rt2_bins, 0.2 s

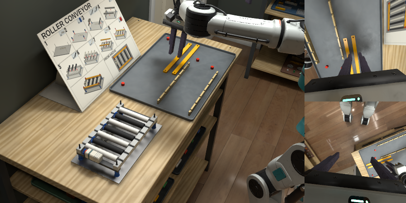R 440 33 1103, 0 0 -100, 0 100 0, 128. L 547 336 879, 6 4 -100, 85 52 7, 27. Base. Camera -530 1118 1732, 65 -41 -64, -51 -86 4

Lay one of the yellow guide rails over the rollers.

0 128 128 128 128 128 128 0 134 121 126 125 134 128 207 128 128 128
